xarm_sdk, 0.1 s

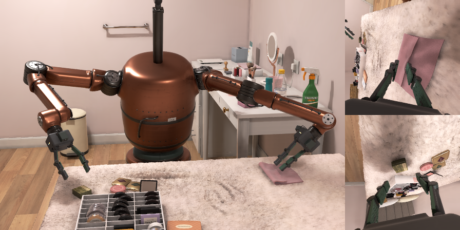R 718 -377 92, 59 45 -67, -61 79 0, 89. L 651 504 50, 3 -72 -69, -3 69 -72, 27. Camera 2342 -137 807, -95 9 -29, 10 100 -1
right.set_servo_cartesian([718.2, -377.5, 92.4, -179.8, 47.9, -142.0])
right.set_gripper_position(547)
left.set_servo_cartesian([650.7, 503.6, 50.2, -133.8, 0.0, -177.7])
left.set_gripper_position(166)

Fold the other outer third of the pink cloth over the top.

right.set_servo_cartesian([718.1, -377.9, 92.2, -179.8, 47.9, -142.1])
left.set_servo_cartesian([649.5, 529.0, 65.3, -143.8, 0.0, -177.7])
left.set_gripper_position(208)
